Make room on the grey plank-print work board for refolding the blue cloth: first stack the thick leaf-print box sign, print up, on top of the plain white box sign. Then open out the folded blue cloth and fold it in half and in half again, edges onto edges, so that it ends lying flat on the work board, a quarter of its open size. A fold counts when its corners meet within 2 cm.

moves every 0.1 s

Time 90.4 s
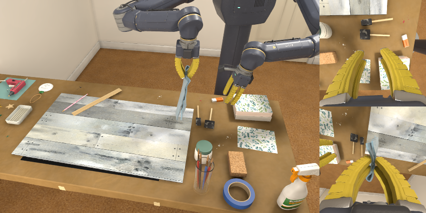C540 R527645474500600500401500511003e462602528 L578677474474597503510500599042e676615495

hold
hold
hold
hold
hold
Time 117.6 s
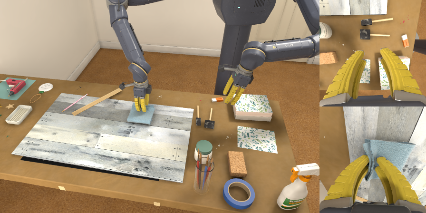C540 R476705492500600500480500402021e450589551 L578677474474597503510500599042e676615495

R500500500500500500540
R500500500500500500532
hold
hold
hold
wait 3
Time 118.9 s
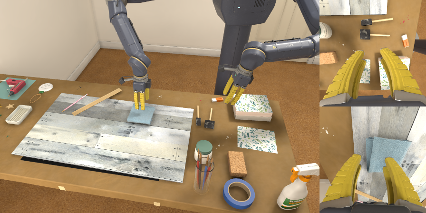C540 R476697494500600500480500402061e448587556 L578677474474597503510500599042e676615495

R493463505
R489460504
R489462503
R491468503e497498520
R493478502
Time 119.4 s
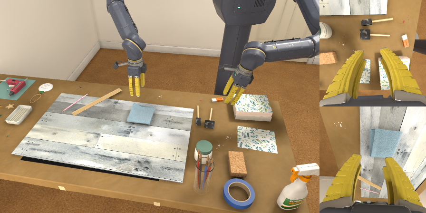C540 R471678496500600499480499402061e445583570 L578677474474597503510500599042e677615495

R496487501
R498495500
hold
hold
hold
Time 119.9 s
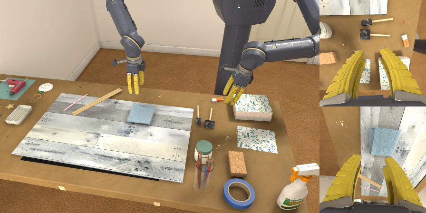C540 R470676496500600500480500402061e445583572 L578677474474597503510500599042e676615495

R502502499500504499475
R504504497499510498500
R506506495498517497500
R507507494498523496500
R508509493497527496500
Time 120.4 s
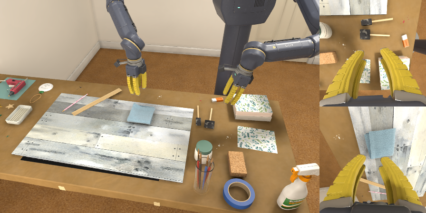C540 R473679494505600497452499412037e445583570 L578677474474597503510500599042e676615495

R509509492496528496500
R509510492496529495500
R509510491497529495500
R509510492497529495500
R510509492496529495500
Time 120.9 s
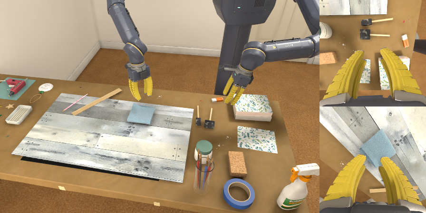C540 R478684489508599487413501450037e446584568 L578677474474597503510500599042e676615495

R510509492496530495500
R509510492497530495500
R509511491497529495500
R509513492496529496500
R510517492496527496500
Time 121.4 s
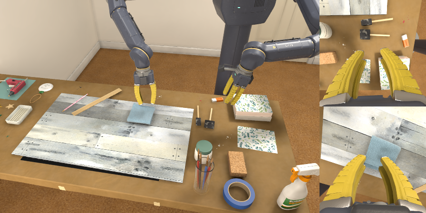C540 R483690485506597476400507502037e446585564 L578677474474597503510500599042e676615495

R511522494497522496500
R510526495498513498500
R508527497499506499500
R505521499e505504483
R502514500
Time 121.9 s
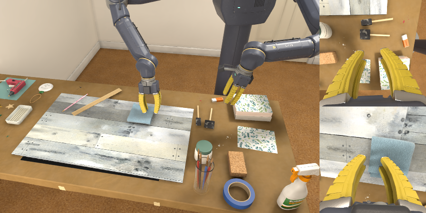C540 R487703483505596472402511519037e449589554 L578677474474597503510500599042e676615495

R500510500500499500500
R500509501
R500505500
hold
hold
R500498500
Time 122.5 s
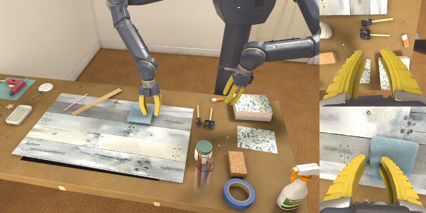C540 R487706483505596473402510518037e450589551 L578677474474597503510500599042e676615495

R500496500
R500497500
hold
hold
R500500500500500500462
hold
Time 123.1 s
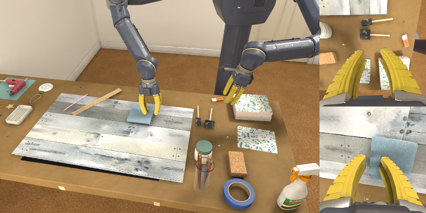C540 R487705483505596473402510518037e450589552 L578677474474597503510500599042e676615495

hold
hold
hold
hold
hold
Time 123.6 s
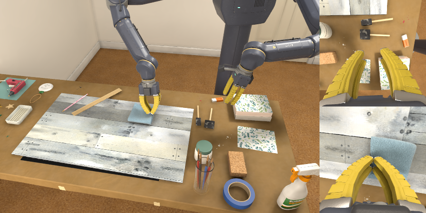C540 R487705483505596473402510518000e450589552 L578677474474597503510500599042e676615495

hold
hold
hold
R498495502
R497491505
R497494508
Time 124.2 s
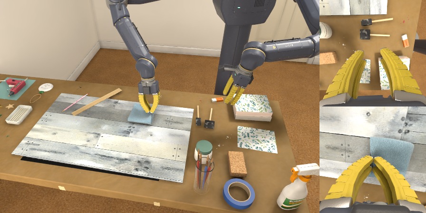C540 R487703484505596473402510518000e449588554 L578677474474597503510500599042e676615495

R497499508
R498501505
R500500502
hold
R500500500
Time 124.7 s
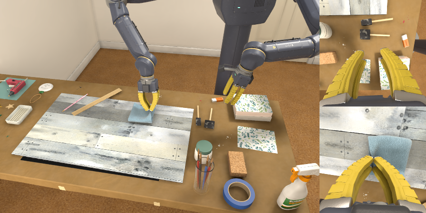C540 R486702486505596473402510518000e448588556 L578677474474597503510500599042e677615495

hold
R499503502
R498505503
R498504502
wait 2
R500500500500500500540
R500500500500500500540
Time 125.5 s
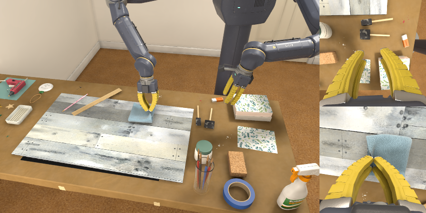C540 R485704487505596473402511518000e448588556 L578677474474597503510500599042e676615495

R500500500500500500540
R500500500500500500540
R500500500500500500538
hold
hold
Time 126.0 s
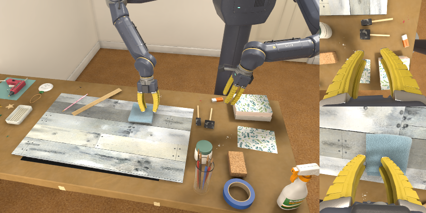C540 R485704487505596473402511518044e448588556 L578677474474597503510500599042e676615495

hold
hold
R500498500
R500495500
R500490500
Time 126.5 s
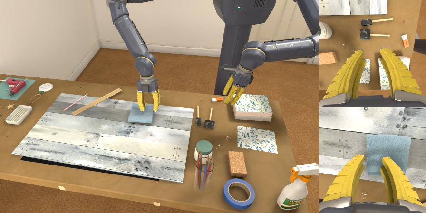C540 R485702487505596473402510518045e448588557 L578677474474597503510500599042e676615495

R500485501
R499475503502500501500
R497467505505500501500
R492464510510501502500
R489466515514501502500
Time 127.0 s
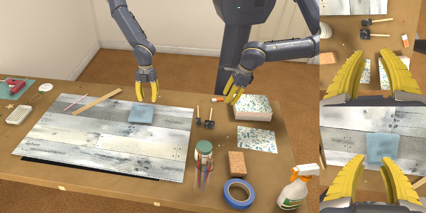C540 R483687491503598483402506520045e446585565 L578677474474597503510500599042e677615495

R489470515514500502500
R491476513513500502500
R493484509510500502500
R496491505506500501500
R498496502
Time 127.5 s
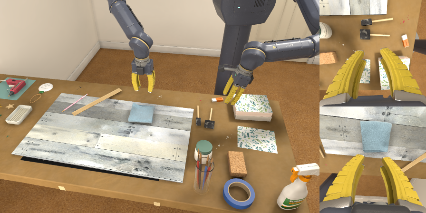C540 R479677496500600499402501521045e446583568 L578677474474597503510500599042e676615495

hold
hold
hold
hold
hold
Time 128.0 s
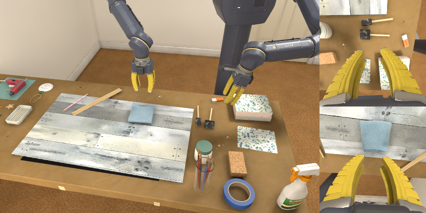C540 R479677496500600500402500521045e446583568 L578677474474597503510500599042e676615495

hold
hold
hold
hold
hold
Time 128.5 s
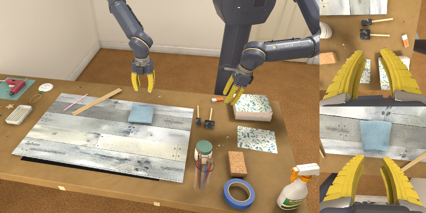C540 R479677496500600500402500521045e446583568 L578677474474597503510500599042e676615495

done
